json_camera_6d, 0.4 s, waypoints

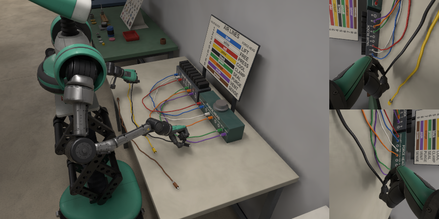R 96 172 1295, 55 80 24, 42 -51 75, 0, tips 17 35 106, 19 56 108, 7 45 64, -10 42 57, -22 42 52. L -204 -177 1749, 7 23 97, -100 -2 7, 0, tips 18 -35 107, 19 -55 108, 7 -45 64, -10 -41 57, -22 -41 52. Base. Camera 982, 0 -79 -61
{"right": {"position": [0.096, 0.172, 1.295], "rotation": [-0.718, 0.314, 0.621, 0.422, -0.514, 0.747], "gripper": 0.000, "thumb": [0.017, 0.035, 0.106], "index": [0.019, 0.056, 0.108], "middle": [0.007, 0.045, 0.064], "ring": [-0.010, 0.042, 0.057], "little": [-0.022, 0.042, 0.052]}, "left": {"position": [-0.204, -0.177, 1.749], "rotation": [-0.034, 0.972, -0.233, -0.997, -0.017, 0.072], "gripper": 0.000, "thumb": [0.018, -0.035, 0.107], "index": [0.019, -0.055, 0.108], "middle": [0.007, -0.045, 0.064], "ring": [-0.010, -0.041, 0.057], "little": [-0.022, -0.041, 0.052]}, "base": [0.000, 0.000, 0.000]}

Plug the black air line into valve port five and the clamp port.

{"right": {"position": [0.133, 0.126, 1.347], "rotation": [-0.784, 0.403, 0.472, 0.203, -0.553, 0.808], "gripper": 0.000, "thumb": [0.018, 0.043, 0.102], "index": [0.020, 0.047, 0.103], "middle": [0.007, 0.045, 0.063], "ring": [-0.010, 0.043, 0.056], "little": [-0.022, 0.042, 0.051]}, "left": {"position": [-0.131, -0.178, 1.743], "rotation": [-0.259, 0.940, -0.220, -0.931, -0.182, 0.316], "gripper": 0.000, "thumb": [0.018, -0.044, 0.102], "index": [0.021, -0.046, 0.103], "middle": [0.007, -0.045, 0.063], "ring": [-0.010, -0.043, 0.056], "little": [-0.021, -0.041, 0.052]}, "base": [0.001, 0.000, 0.000]}
